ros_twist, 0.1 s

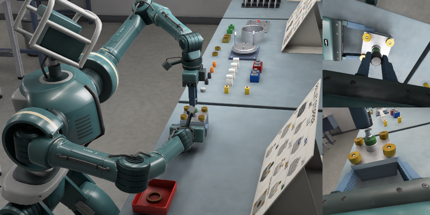R 398 218 27, -4 95 -30, 100 5 0, 84. L 395 248 117, -1 0 -100, -5 100 0, 25. Base. Camera 798 -1342 943, -28 84 -46, 96 28 -7

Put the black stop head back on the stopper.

right_twist: {linear: {x: 0.000, y: 0.000, z: 0.000}, angular: {x: 0.00, y: 0.00, z: 0.00}}
right_gripper: {position: 0.074}
left_twist: {linear: {x: 0.000, y: -0.002, z: -0.005}, angular: {x: 0.00, y: 0.00, z: 0.00}}
left_gripper: {position: 0.000}
cmd_vel: {linear: {x: 0.000, y: 0.000}, angular: {z: 0.00}}
